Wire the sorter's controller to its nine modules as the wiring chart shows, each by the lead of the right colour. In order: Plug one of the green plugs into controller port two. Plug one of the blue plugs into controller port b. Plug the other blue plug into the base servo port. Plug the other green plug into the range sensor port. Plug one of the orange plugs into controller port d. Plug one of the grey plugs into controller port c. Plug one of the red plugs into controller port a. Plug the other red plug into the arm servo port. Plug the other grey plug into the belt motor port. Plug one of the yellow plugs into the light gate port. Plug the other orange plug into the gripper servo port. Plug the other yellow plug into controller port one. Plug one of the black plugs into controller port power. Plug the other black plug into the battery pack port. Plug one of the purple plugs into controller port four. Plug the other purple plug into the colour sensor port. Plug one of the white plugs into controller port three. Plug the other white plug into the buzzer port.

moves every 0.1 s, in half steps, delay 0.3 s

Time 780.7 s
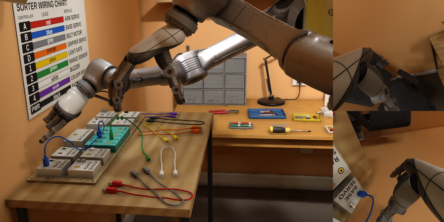C517 R411599540431571513482500402073t509490633i516612634m507547580r489544571e520567609 L488551444500600500598500520104t509510633i525388635m506387635r489387631e570534388

R571500546486536464500t502509500i500490500
R571500548483536463500t502510496i500490497
R572502551481538462500t502510493i500490494
R572504549480538464500t503510490i500490491
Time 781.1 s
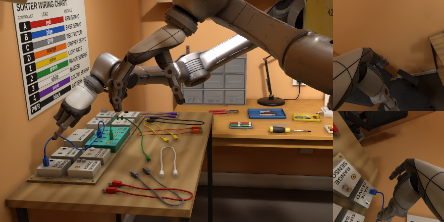C517 R421600547447583519465499406057t511501634i516602636m507547580r489544571e523570614 L488551444500600500598500520104t509510633i525388635m506387635r489387631e571534388

R574504551478538465500t502510492i500491491
R574504551475536467500t502510495i500491494
R573504553472536470500t502508498i501490497
R573506553471538472500i501490499
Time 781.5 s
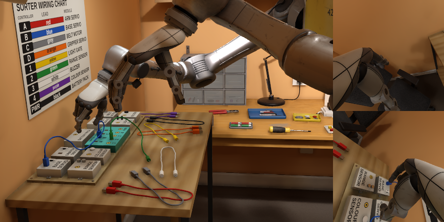C517 R436601556474595517442499419036t513515627i516588629m507547580r489544572e529574622 L488551444500600500598500520104t509510633i525388635m506387635r489387631e570534388

R575514554471538474500i501495500
R575520554468536475500t500502500i500496500
R573532553466536476500t500503500i500498500
R568540550464536480500t501504500
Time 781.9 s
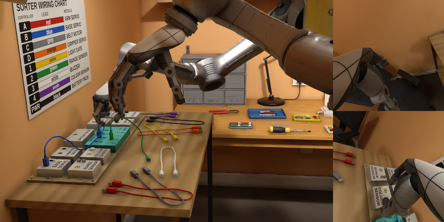C517 R452602566497600502422499437020t515525622i517575623m507547580r489544571e540579631 L488551444500600500598500520104t509510633i525388635m506387635r489387631e570534388

R562548543468534483500i500497499
R551550536471530486500t500508498i501491497m500500498r500500497
R539544528474524489500t500501500i500499500m500500501r500499500
R529536520479520493500i500502501m500500501r500500501
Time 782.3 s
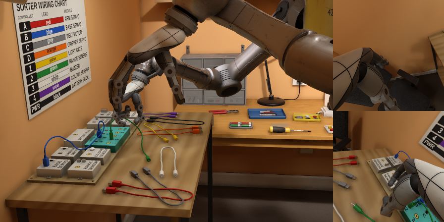C517 R467608576509597477409499459015t516528622i518572623m507547580r489544572e558588639 L488551444500600500598500520104t509510633i525388635m506387635r489387631e570534388

R517520512i499505502
R507506504498504499500
hold
hold
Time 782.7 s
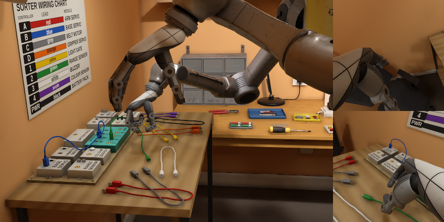C517 R475617581510590457403500477010t517531622i518569623m507547580r489543571e574596640 L488551444500600500598500520104t509510633i525388635m506387635r489387631e570534388

hold
hold
R503498499
hold
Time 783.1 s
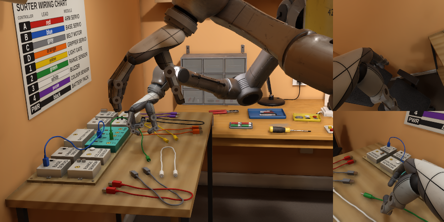C517 R476618582510589456402500479013t516530622i518571624m507547580r489544572e575597640 L488551444500600500598500520104t509510633i525388635m506387635r489387631e570534388

hold
R501498498
hold
R504498495
R511500468
R516508438497500501500
R518530426
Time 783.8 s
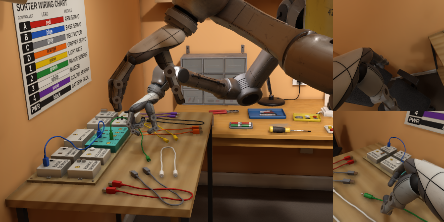C517 R476618581510589456402500479013t516530622i518571624m507547580r489544572e575597640 L488551444500600500598500520104t509510633i525388635m506387635r489387631e570534388

R515550433
R511564459
R504564487
R503552503
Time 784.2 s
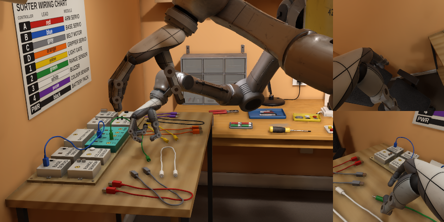C517 R478622569510589455402500478013t516530622i518571624m507547580r489544572e575601635 L488551444500600500598500520104t509510633i525388635m506387635r489387631e570534388

R503534505
R501516503
hold
R502502501
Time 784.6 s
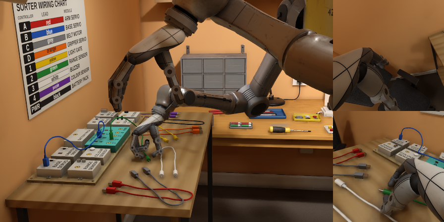C517 R479634566510589455402500478013t516530622i518571624m507547580r489544572e579605629 L488551444500600500598500520104t509510633i525388635m506387635r489387631e570534388

hold
Rt500502500i500498500
Rt501505500i501495500
hold
Rt501504500i501495500
Rt501504500i500496500
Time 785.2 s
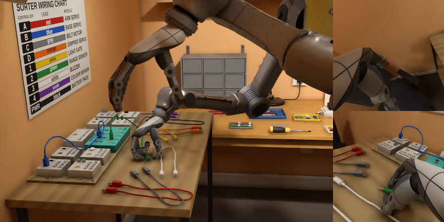C517 R479635566509589455402499479013t516530622i518571624m507547580r489544572e579605629 L488551444500600500598500520104t509510633i525388635m506387635r489387631e570534388

Ri500496501
Rt501504501i500496501
Rt500501500i500498500
Rt501510497i502490495m500500498r500500498
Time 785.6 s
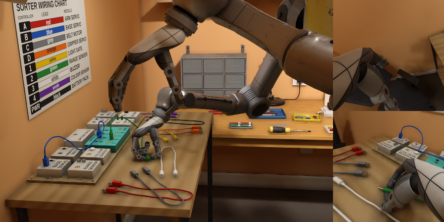C517 R479635566509589455402499479004t517536622i519565623m507547580r489544572e579605629 L488551444500600500598500520104t509510633i525388635m506387635r489387631e570534388

Rt502521490i504480487m500500496r500500497
R503498499t503529485i506473481r500500497
R503492499t503526487i505476484m500500497r500500497
R500482500t502521491i504480489m500500497r500500497
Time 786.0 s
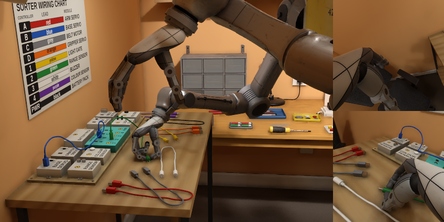C517 R479635566509589455402499479001t518538622i519563623m507547580r489544571e579605629 L488551444500600500598500520104t509510633i525388635m506387635r489387631e570534388

R500468500t501516494i503486493m500500497r500500497
R502458501t501512496i502489495m500500497r500500497
R502458501t501512495m500500497r500501497
R502464501t501512495i499488494m500500497r500501497
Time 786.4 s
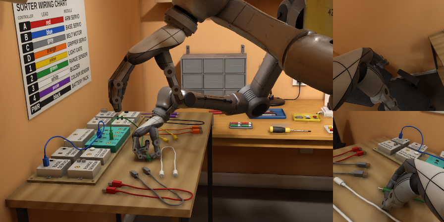C517 R479635566510589455402500479000t518539621i519561622m507547576r489544568e579605629 L488552444500600500598500520104t509510633i525388635m506387635r489387631e570534388

R502478501t501513495m500500497r500501497
Rt501512496m500501497r500501497
Rt501512496
Rt501513495m500501498r500501499
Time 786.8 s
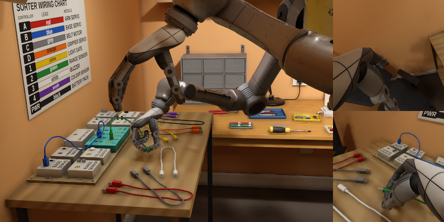C517 R479626566509589455402499479000t518539621i519561623m507547571r489545563e577604631 L488551444500600500598500520104t509510633i525388635m506387635r489387631e570534388

Rt501513495m500501499r500501499
Rt501513495
R499488497508498502500t501513495
R494466492520494504500t501513495
R488442486533492509500t501514494i502486492
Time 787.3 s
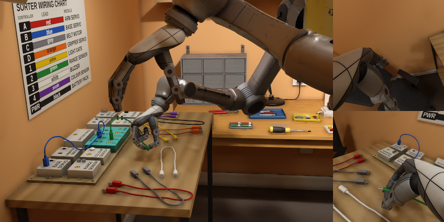C517 R479625566509589455402500479000t518539622i519561623m507548568r489546560e577603631 L488551444500600500598500520104t509510633i525388635m506387635r489387631e570534388

R482424479544488512500t502517493i503484491
R473418474551488517500t502520491i504481489
R464420469553488519500t503523489i505478486
R453434464553486519500t503526487i506476484
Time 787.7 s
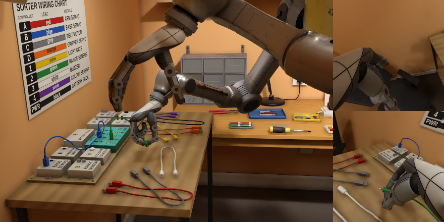C517 R478620565508594467403499475000t518539622i519561623m507549568r489546560e570601631 L488551444500600500598500520104t509510633i525388635m506387635r489387631e570534388

R442452458553486519500t503528485i506474482
R435470456552488521500t503526487i505476484
R429484452551488525500t502521490i504480488
R429496452550488527500t503524488i505478486
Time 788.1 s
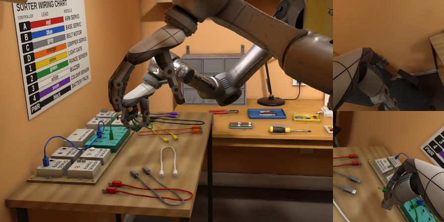C517 R470605561497600503406498466000t518540621i519561623m507549568r489546560e549591627 L488551444500600500598500520104t509510633i525388635m506387635r489387631e570534388

R429502452548486526500t503527486i505476483
R429506454548486528500t503528485i505474482
R429508454547488530500t503528485
R430518456545488529500t503528486
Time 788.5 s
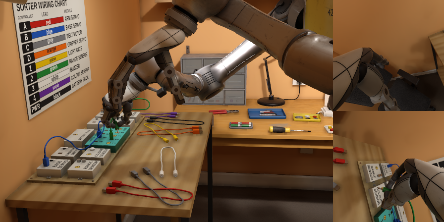C517 R454601553480590538409497458000t518540621i520561623m507549568r489546560e533583615 L488552444500600500598500520104t509510633i525388635m506387635r489387631e570534388

R430532456543488529500t503528486i505475483
R440552464534488524500t503528486
R456568475524490518500t503528485e495504444
R473572485513494511500t503528485e504510457
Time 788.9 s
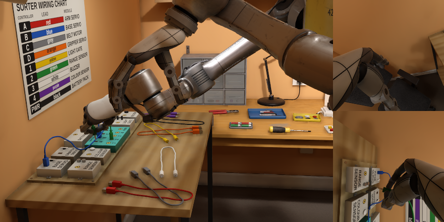C517 R438601544460567563414496450000t518540621i520561623m507549568r489546560e524577601 L488551444500600500598500520104t509510633i525388635m506387635r489387631e570534388

R485562493506496508500t503528485
R496544499503496505500t503528485
Rt503528485
Rt503526487i505476485
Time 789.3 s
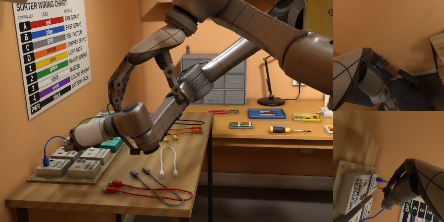C517 R427612539450547573417496445000t518540622i519561623m507549568r489546560e522577589 L488552444500600500598500520104t509510633i525388635m506387635r489387631e570534388

Rt502521490i504481489m500500499r500501499
Rt501516493i502486492m500501498
R502500501t501512495i502489495m500500499
Rt501513495
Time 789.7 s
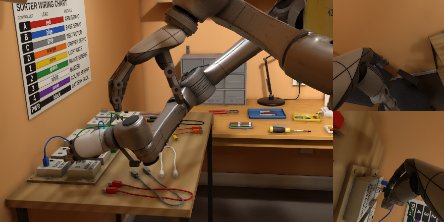C517 R426618538447544573418495443000t518540622i519561623m507549568r489546560e523579587 L488551444500600500598500520104t509510633i525388635m506387635r489387631e570534388

R502500501t501513495m500500501r500500501
R501502503504500499500t501513495i502488494m500500501
R503506503509500499500t501513495
R504508501t501513495
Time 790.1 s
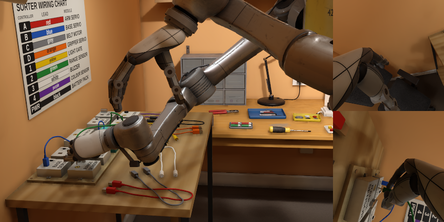C517 R426618538447545572418495443000t518539622i519561623m507549566r489547559e523579587 L488552444500600500598500520104t509510633i525388635m506387635r489387631e570534388

R502508501t501513495
R502508501t501513495
R502508501t501513495
Rt501513495r500499500
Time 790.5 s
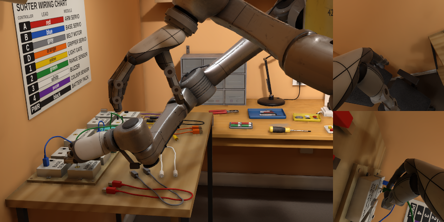C517 R426619538448542574418498443000t518539622i519561623m507549567r489547560e523579585 L488552444500600500598500520104t509510633i525388635m506387635r489387631e570534388

Rt501513494i503487493
Rt501516493i503484491
Rt502519491i504482489
Rt502523489i502478486
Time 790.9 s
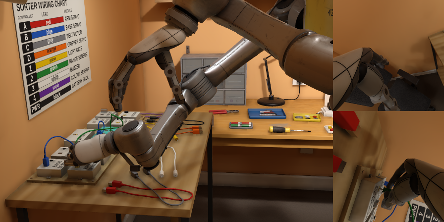C517 R426621538448542574418498443000t518539622i519561623m507549567r489547560e523580584 L488551444500600500598500520104t509510633i525388635m506387635r489387631e570534388

Rt502524488i500478485
Rt503526487i504477485
R501498503t503529485i505475483
Rt503524488i504479487r500501500
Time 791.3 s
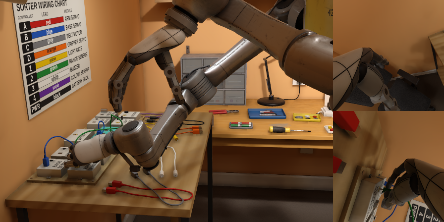C517 R426621538448542574418498443000t518540622i521561623m507549567r489546560e523580584 L488552444500600500598500520104t509510633i525388635m506387635r489387631e570534388

Rt502518491i503484491m500500499r500501499
Rt501513495i501489495
Rt501515494i502488494
Rt501513495i502490495m500500501
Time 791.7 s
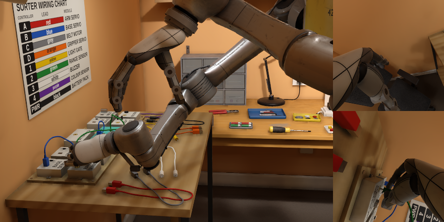C517 R427621538448542574418498443000t518540622i520561623m507549567r489547560e524580585 L488552444500600500598500520104t509510633i525388635m506387635r489387631e570534388

Rt501513494r500500501
R501500503t501513494
R501504503t501513494r500499501
R501512503t501513495
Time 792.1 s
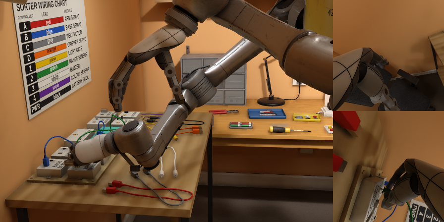C517 R427621538448542574418498443000t518539622i519561623m507549566r489547559e524580585 L488551444500600500598500520104t509510633i525388635m506387635r489387631e570534388

R501520504t502517493i503487493
R501524504t502520491i503484491
R500524506t502522489i503481489
R500522506t503525487i502479486
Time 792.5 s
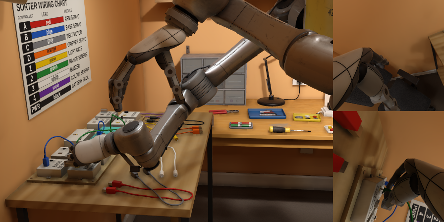C517 R427621538448542574418498443000t518539622i519561623m507549567r489547560e524580584 L488551444500600500598500520104t509510633i525388635m506387635r489387631e570534388

R500518506t503528485i503476484
R500514506t504529485
Rt504529485i505476484
Rt504529485
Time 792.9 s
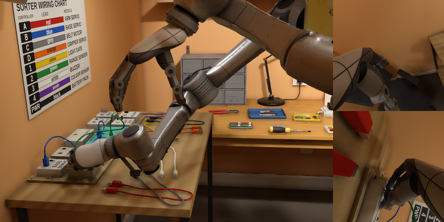C517 R426624538447542574418497443000t518539622i520560623m507549567r489546560e524581583 L489551444500600500598500520104t509510633i525388635m506387635r489387631e570534388

Rt504529484
Rt504529485
Rt504529485
R501508504t502517493i503486492
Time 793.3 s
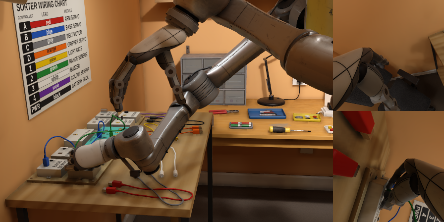C517 R426625538447542574418498443000t518539622i519560622m507549567r489546560e524581583 L489551444500600500598500520104t509510633i525388635m506387635r489387631e570534388

R501502503t500502499i500498499
R501498503t500499500i499500500
R501494504t500499500i499501500
R501488509t500499500i500501500
R502486507t500499500i500502500
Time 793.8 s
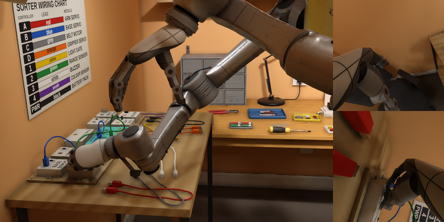C517 R426625538447542574418498443000t518539622i520561623m507549567r489546560e524581583 L488552444500600500598500520104t509510633i525388635m506387635r489387631e570534388

R503486505t500498500i499503500
Rt500498500
Ri499502500
Rt500500499i500501500m500500501r500500501
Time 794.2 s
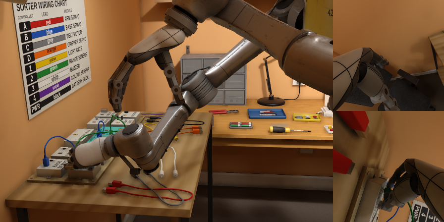C517 R426623538447542574418498443004t517536622i519563623m507549567r489546560e524581584 L488551444500600500598500520104t509510633i525388635m506387635r489387631e570534388

Rt500500501i500502500m500499506r500498505
Rt500500501i500502501r500497507
Rt500499501m500500506r500497507
R503498505m500500506r500499506
Rm500499506
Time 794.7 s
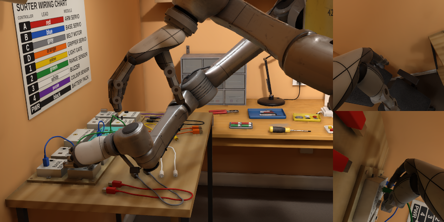C517 R426623539448542574418498443006t517535621i519565623m507549568r489546561e524580584 L488551444500600500598500520104t509510633i525388635m506387635r489387631e570534388

hold
Rr500500501
Rm500500501
Rt501502500i500499500
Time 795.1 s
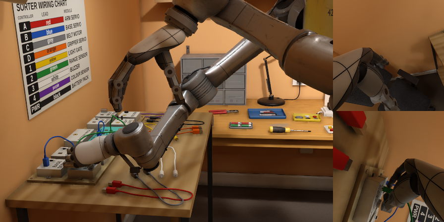C517 R426623539448542574418498443007t517534622i519567624m507548578r489543570e524580585 L488551444500600500598500520104t509510633i525388635m506387635r489387631e570534388

Rt501505500i500495500
Rt501505500
Rt501505500i500495500
Rt501504499i501496498
Rt501516493i503485491m500500498r500501498
Rt503526487i506475484m500500496r500500497
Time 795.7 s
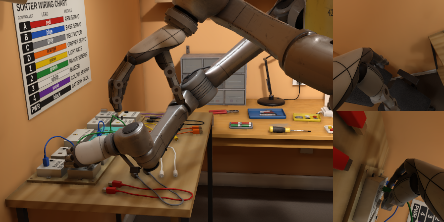C517 R426623539448542574418498443002t518538623i518564624m507547580r489543571e524580585 L488551444500600500598500520104t509510633i525388635m506387635r489387631e570534388

Rt503530484i506472481r500500497
Rt503529485m500500497r500500497
R502502501t503529485m500500497r500500497
R502506501t503528486m500500497r500500497
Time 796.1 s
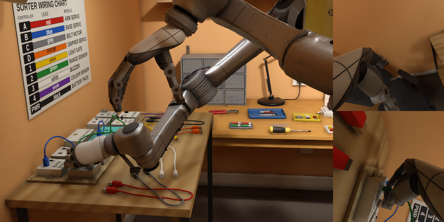C517 R426623539448542574418498443000t518540622i519563623m507547577r489544569e524580585 L488552444500600500598500520104t509510633i525388635m506387635r489387631e570534388

R501514503t503528486m500500497r500501497
R501522503t503528486m500500497r500501497
R501524503t503529486m500500497r500501497
R503524503t503529485m500500497r500501497
